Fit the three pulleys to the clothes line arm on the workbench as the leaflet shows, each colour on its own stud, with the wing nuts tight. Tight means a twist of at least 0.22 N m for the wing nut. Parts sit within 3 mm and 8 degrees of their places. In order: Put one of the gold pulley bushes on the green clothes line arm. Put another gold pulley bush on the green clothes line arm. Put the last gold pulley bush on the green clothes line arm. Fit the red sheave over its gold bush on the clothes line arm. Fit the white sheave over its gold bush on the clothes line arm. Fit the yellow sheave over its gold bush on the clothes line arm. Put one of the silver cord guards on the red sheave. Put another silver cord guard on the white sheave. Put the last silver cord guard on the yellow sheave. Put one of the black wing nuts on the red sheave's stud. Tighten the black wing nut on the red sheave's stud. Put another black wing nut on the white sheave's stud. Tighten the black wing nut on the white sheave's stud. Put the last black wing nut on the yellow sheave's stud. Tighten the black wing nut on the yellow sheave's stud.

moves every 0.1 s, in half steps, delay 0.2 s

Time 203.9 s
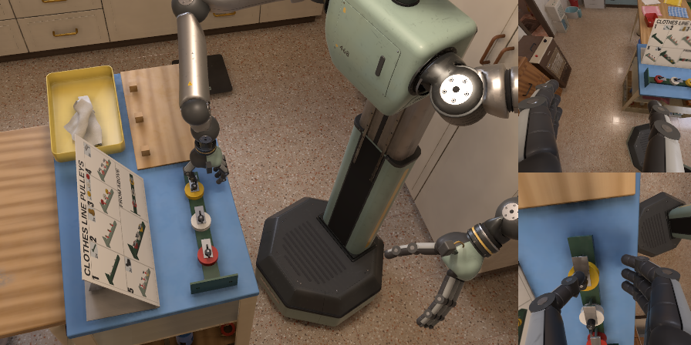C556 R489840473500600503597499523055t500460645i523533646m500533647r477533646e476731534 L591740348432568473469508595126t500576645i523426647m500426647r477426647e695665414

R509498457t500505499
R489498460t500504500
R475498466
R465498482
R459498500t500498501
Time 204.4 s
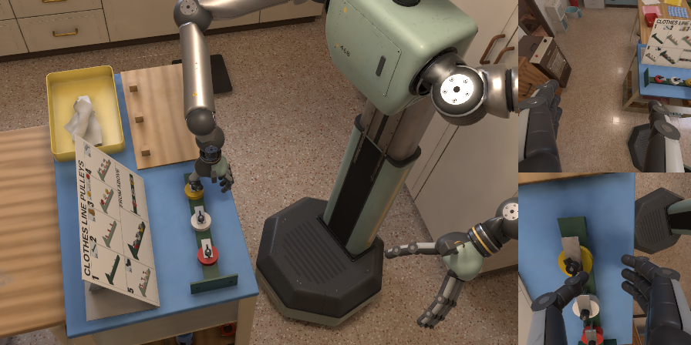C556 R488840464500600504597499523047t500469644i523533646m500533647r477533646e477733526 L591740348432568473469508595126t500576645i523426647m500426647r477426647e695665414

R463500517t500496501
R471500531
R484500541t500495501
R500500544
R519500539t500497500
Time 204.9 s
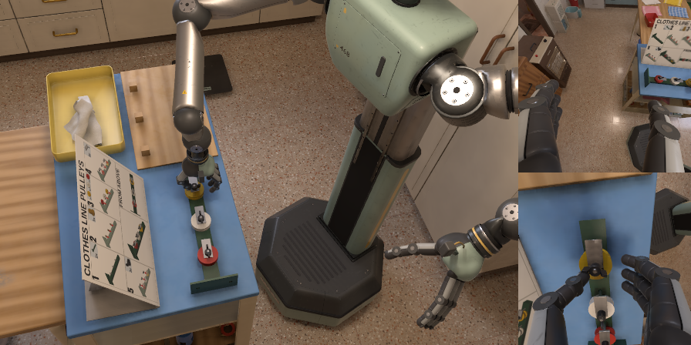C556 R481840469500600503597499524050t500466645i523533646m500533647r477533646e476731530 L591740348432568473470508595126t500576645i523426647m500426647r477426647e696665414

R530500530
R537500514
R540500501
R536500484t500503500
R527500470t500505499
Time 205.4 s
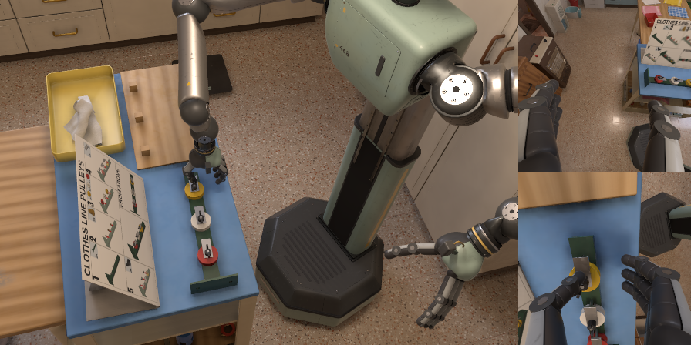C556 R489840473500600503597499523055t500461645i523533646m500533647r477533646e476732535 L591740348432568473470508595126t500576645i523426647m500426647r477426647e696665414

R511498460
R496498457t500504499
R480498465t500502500
R467498475
R459498494t500498501
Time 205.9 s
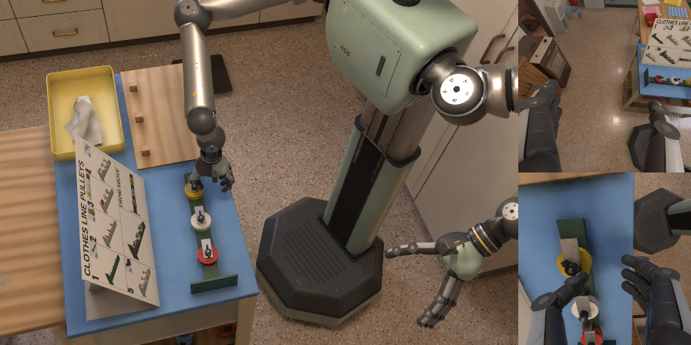C556 R489840464500600504597499523047t500469644i523533646m500533647r477533646e477733526 L591740348432568473469508595126t500576645i523426647m500426647r477426647e695665414

R460498511
R467500526t500495501e494488518
R476500534t500495501
R489498527t500495501
Rt500496501
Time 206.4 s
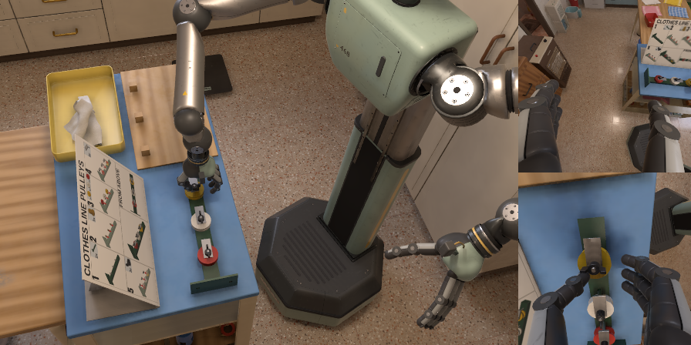C556 R481840468500600503597499523050t500466645i523533646m500533647r477533646e476731529 L591740348432568473470508595126t500576645i523426647m500426647r477426647e696665414

hold
Rt500499500
hold
Rt500501499
R504500515
R511500530t500502499
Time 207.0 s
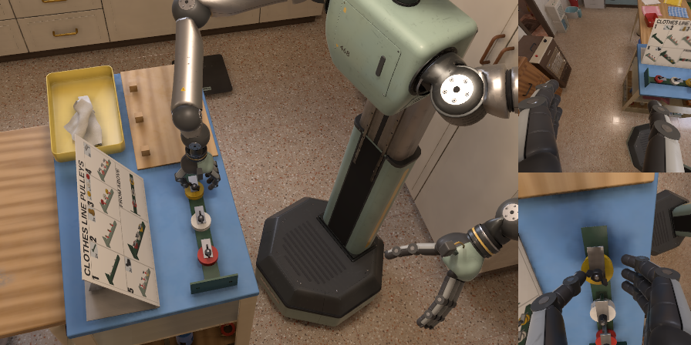C556 R481840469500600503597499523053t500463646i523533646m500533647r477533646e476731530 L591740348432568473470508595126t500576645i523426647m500426647r477426647e695665414

R522500534t500503499
R533500528
R539498510t500504500
R539498494t500505500
R528498490
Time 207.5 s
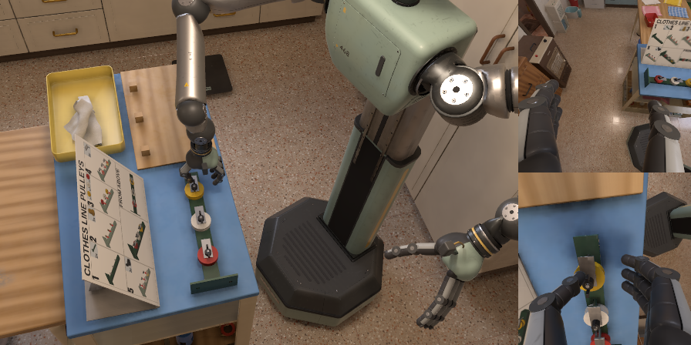C556 R487840474500600503597499523053t500462645i523533646m500533647r477533646e476732535 L591740348432568473470508595126t500576645i523426647m500426647r477426647e696665414

R513500494t500506499
hold
hold
R503484500
R502470499t500503500
